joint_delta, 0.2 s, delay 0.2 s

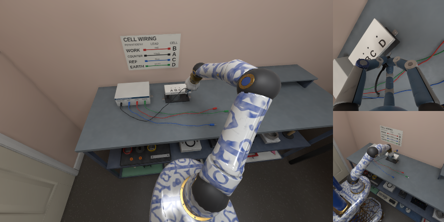R joints 40 39 44 92 141 -35 6, 664 -82 158, 46 1 -89, -87 -22 -45, 3, tips 0 -12 146, 3 2 142, -10 9 146. Torso joints 586. Base. Camera 17 143 726, 64 -7 -77, -11 -99 0

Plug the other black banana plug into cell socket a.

R556640666351550363581497t500515492i490494493m518486487 B500500500
